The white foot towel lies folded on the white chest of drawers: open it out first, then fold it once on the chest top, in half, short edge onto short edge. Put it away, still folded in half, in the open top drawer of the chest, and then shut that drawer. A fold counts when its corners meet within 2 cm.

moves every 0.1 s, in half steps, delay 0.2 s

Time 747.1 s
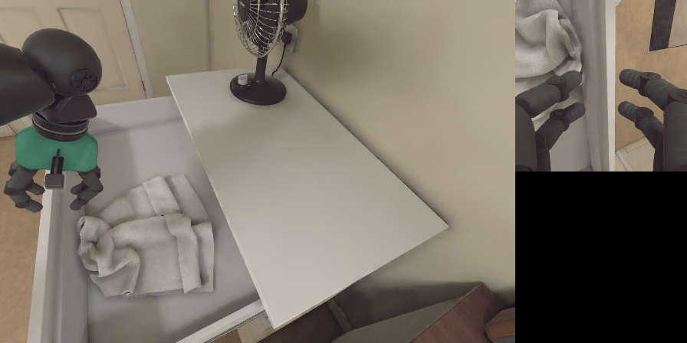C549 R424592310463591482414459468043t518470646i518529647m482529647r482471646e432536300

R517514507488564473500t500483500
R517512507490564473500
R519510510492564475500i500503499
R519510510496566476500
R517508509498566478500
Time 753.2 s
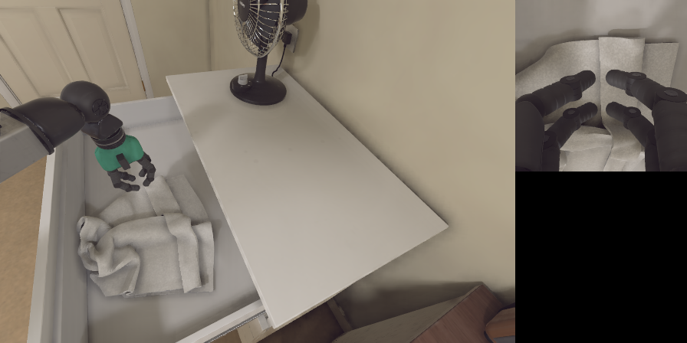C549 R436629348509599506582489556011t518487647i518513647m482513647r482487647e419568321

R500554500e500544502
R500554500e500542502
R500546500e498542500
R500532500e498532498
hold
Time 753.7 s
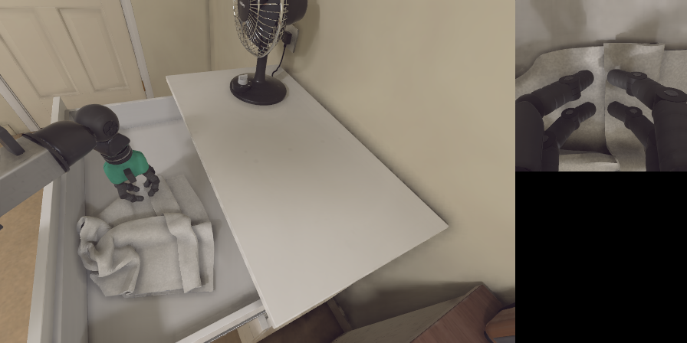C549 R436641348509599506582489556012t518486647i518514647m482514647r482486647e420580321

hold
hold
hold
R510500507t500497500i500504500m500503500r500496500
R517502511498500502500t500487500i500514499m500513500r500486500
R521502514496500504500t500476499i500525499m500525500r500475499
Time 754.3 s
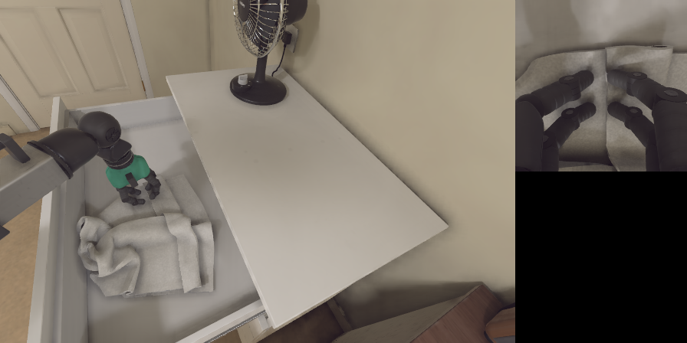C549 R436643348509599507582489556012t518486647i518514647m482514646r482486647e420582322

R521500516496500506500t500467498i500535498m500535499r500466498
R519500514t500468497i500533497m500534497r500466497
R517502509498500502500t500477497i500526496m500526496r500473496
R510502505t500487498i500508499m500510498
Rt500506502i500491503m500492502r500506502
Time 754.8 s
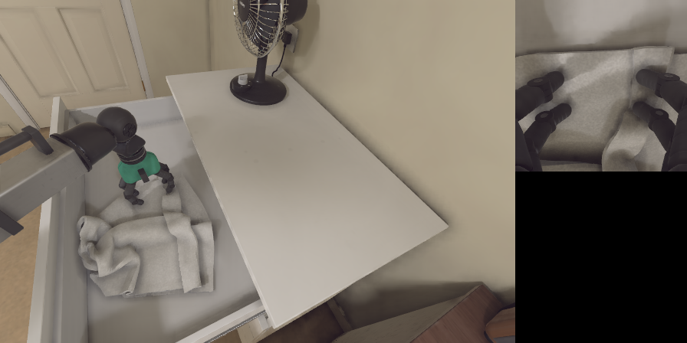C549 R441643352506600504582493556086t518448644i518550645m482550645r482450645e427582328

Rt500517503i500480503m500480503r500520503
Rt500521502i500477501m500476501r500526502
hold
Rr500511500
Rt500505500i500494500m500494500r500507500
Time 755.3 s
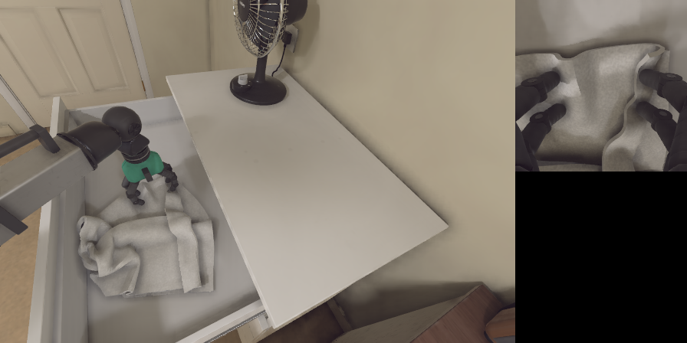C549 R442643352506600503582494556061t518460646i518537646m482537646r482462646e427582328

Rt500508500i500492500m500493500r500508500
Ri500494500
Rt500505500m500496500
Rt500503500r500503500
hold
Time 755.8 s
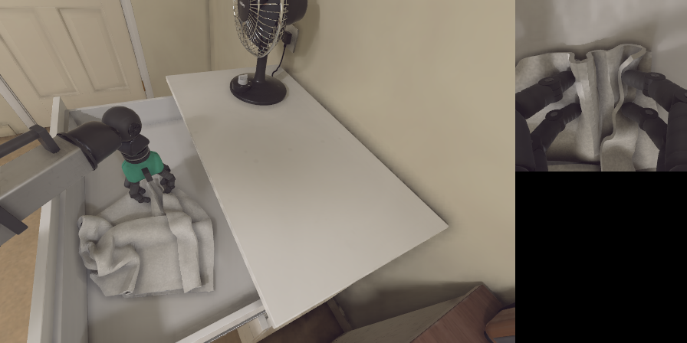C549 R442643352506600503582493556041t518470646i518527645m482528646r482473646e427582328

Rt500502500r500501500
R504500504500500502500t500495502i500506502m500506502r500494502
R509500509t500476505i500525505m500525505r500475505
R515500511t500459502i500542502m500542502r500458502
R515500511t500461498i500536499m500536499r500462499
R513504511t500468493i500532493m500532493r500460493
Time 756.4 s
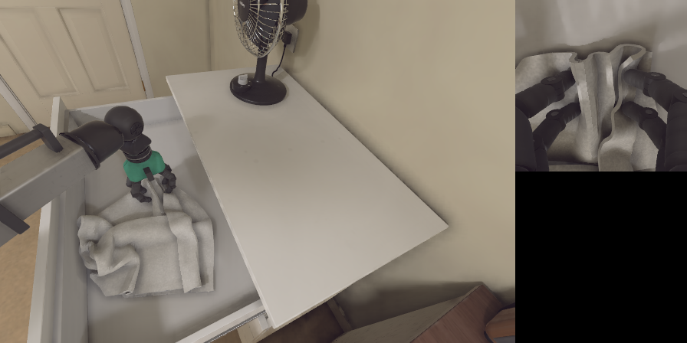C549 R443643353505600503582494556064t518460650i518541650m482541650r482464649e430582330

R513502509500500500500t500478492i500520494m500523493r500467491
R513500509t500486493i500506498m500509497r500478491
R513500509t500495497i500497501m500497501
R510500505t500506503i500494502m500493503r500505502
R506498502t500509505m500495502r500510504
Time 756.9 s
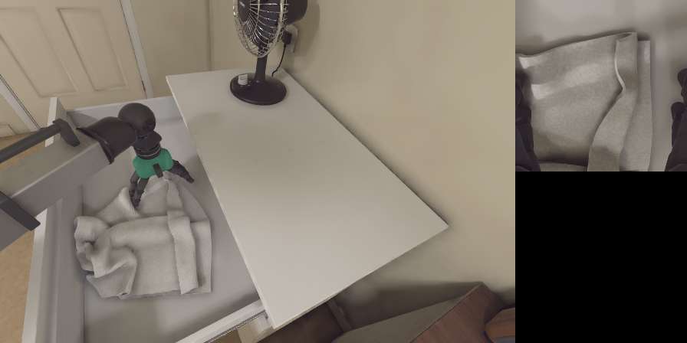C549 R447643356503600502582496557126t518417642i518578645m482580644r482413641e434582333

Rr500509503
Rt500505502r500506500
Rr500505499
Rt500503501r500504498
hold
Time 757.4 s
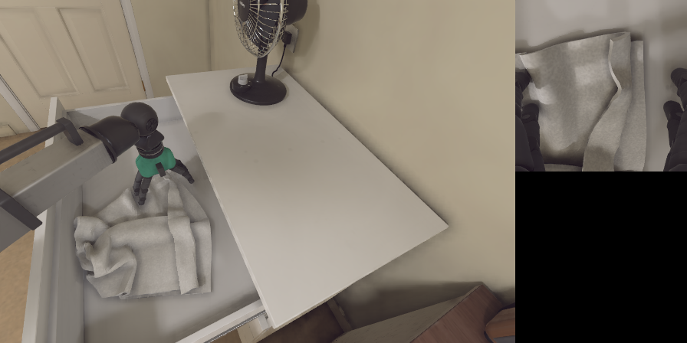C549 R448643357503600502582496556126t518425646i518574646m482574647r482426647e434582333

hold
Rt501501501r500500501
Rr500499501
R500492500e498492498
R500476500r500499501e498476498
R500464500e498464498
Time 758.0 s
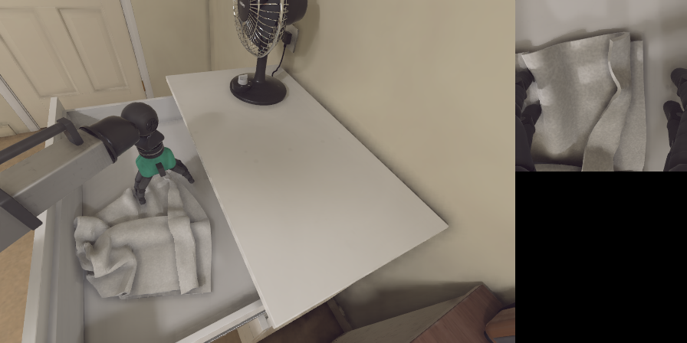C549 R448642357504600502582496556126t519427647i518574646m482574647r482427646e434581333

R500464500t500499499e498464498
R500476500t499499499e500476498
hold
hold
hold
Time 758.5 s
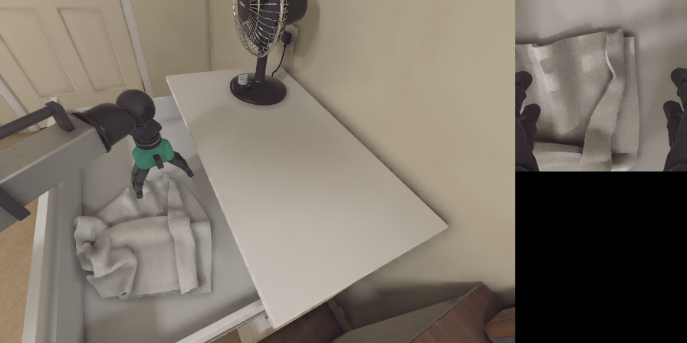C549 R448635357504600503582495556126t518426647i518574646m482574647r482426646e434574333

hold
R498500498502484496500t500504500i500496500m500497500r500504500
R498500498503466492500t500512500i500487500m500488500r500512500
R498498496503448486500t500512500i500488500r500512500
R500496496503436482500t500510500i500488500m500490500r500511500
R500494496502434480500t500506500i500488500m500490500r500511500
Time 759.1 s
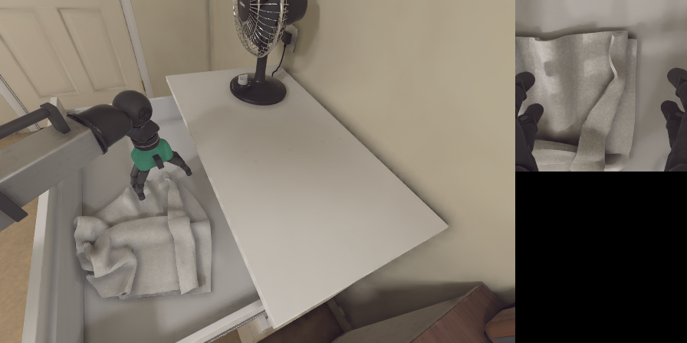C549 R448635356507600505571491570115t518435647i518565647m482566647r482435647e431574330

R498494498500434480500t500505500i500488500m500489500r500512500
R498492496498432478500t500505500i500488500m500490500r500511500
R498492496496434478500t500506500i500495500m500490500r500510500
R498490496494434475500t500507500i500495500m500491500r500505500
R500490496492434475500t500508500i500496500m500496500r500504500
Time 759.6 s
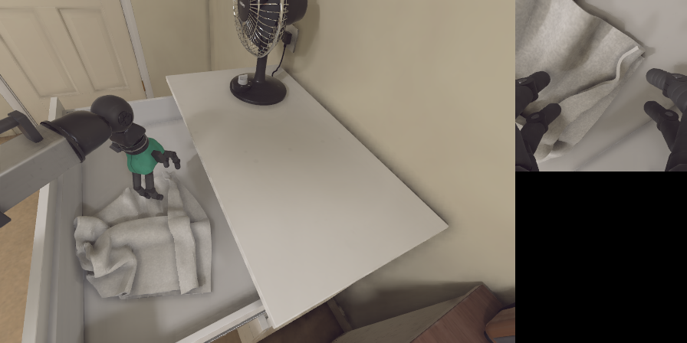C549 R448634355521597514511483598086t518445647i518548647m482551647r482451647e424574324

R500488496490436473500i500499500m500500499r500501500
R500488496490440473500t500505500i500488499m500489499r500513499
R498488496492452477500t500500499i500498500m500498500r500501500
R498492498493466483500t500502500
R498496500497484492500t500502500
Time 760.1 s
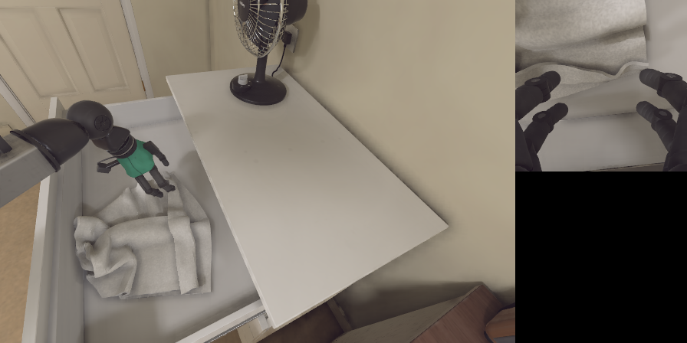C549 R448631355533592523451496587069t518455647i518540646m482540646r482461646e417574317

R500498500500496498500
Ri500501500
hold
Rt500504500i500496500m500496500r500504500
R502500498500508502500t500510500i500495500m500495500r500505500
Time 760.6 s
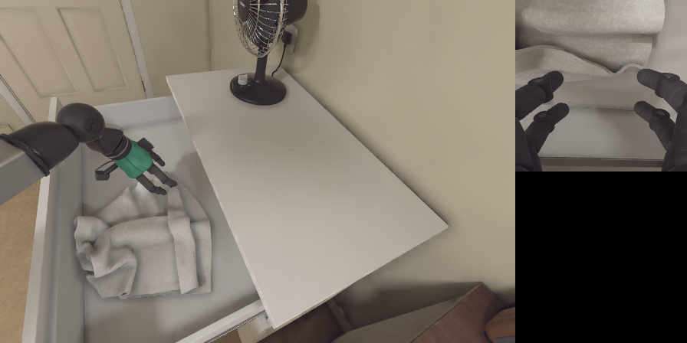C549 R448630355535590525441501581069t518457647i518542647m482543647r482457647e416574316

R502502496500516502500t500505500i500495500r500505500
R502502496500522500500t500505500i500495500m500495500r500505500
R502502494500526500500t500503500i500495500m500495500r500505500
R505500492500530502500t500501500i500498500m500498500r500502500
R505500492500530500500t500508498i500489498m500488498r500512498
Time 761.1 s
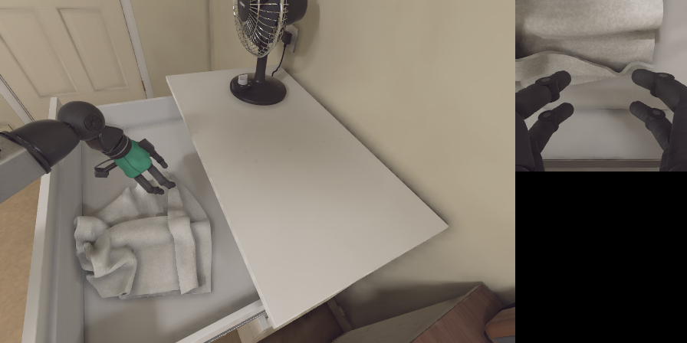C549 R449630353538591519455500589054t518466647i518536647m482536647r482464647e415574319

R504500494500522500500t500501500i500498500m500498500r500502500
R502500496500514500500
R502498498500508500500
hold
R500500500i500501500
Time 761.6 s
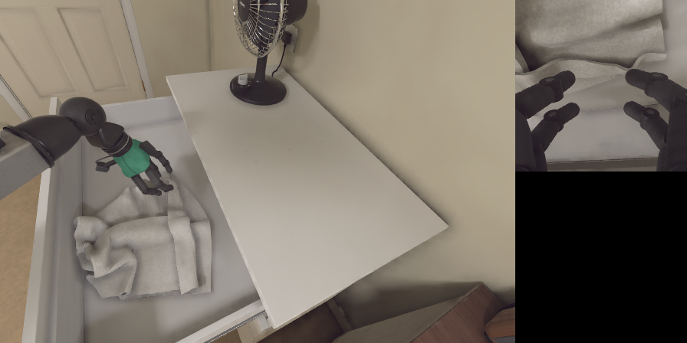C549 R450630352541591512472500596048t518468647i518532647m482532647r482468647e415574321

hold
R500502500
R500512500e498512500
R500526500e498526500
R500540500e500536500
R500544500e500542500
R500540500e498540500
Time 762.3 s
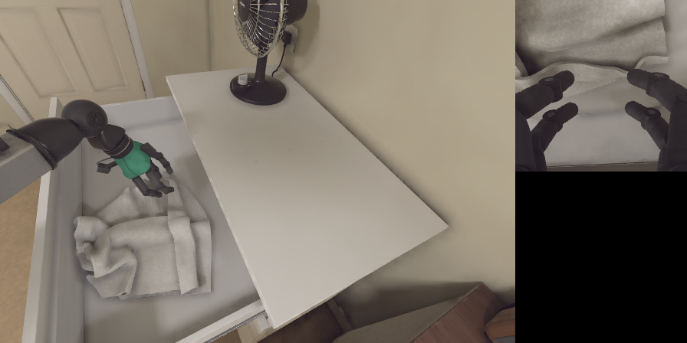C549 R450634352541591512473500596050t518467647i518533647m482533647r482467647e415579322

R500524500e498526500
R500508500
hold
hold
hold
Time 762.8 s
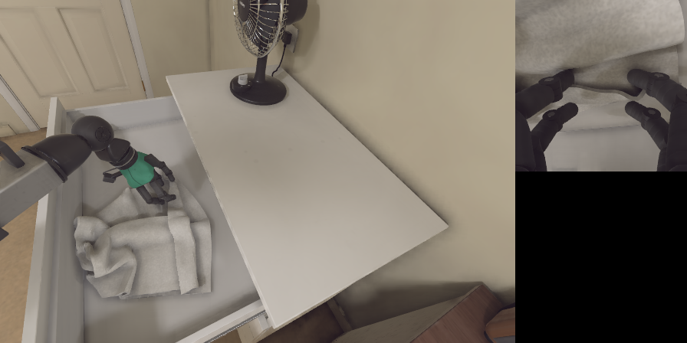C549 R450641352541591512472500596050t518467647i518533647m482533647r482467647e415585321

R508500507
R519500516
R530500524
R536500531
R538500533
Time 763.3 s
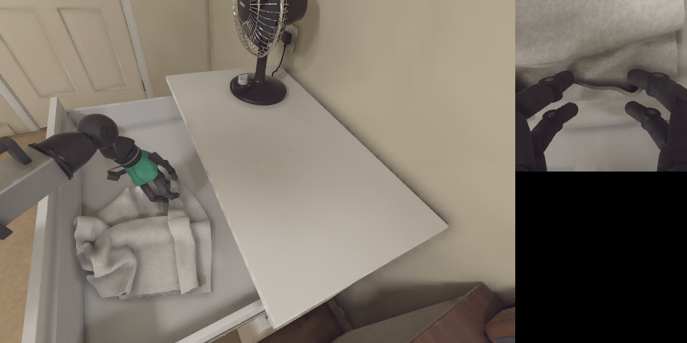C549 R454641355541591512473500596050t518467647i518533647m482533647r482467647e419585325

R538500531
R538500531
R536500531
R528500524
R521500516
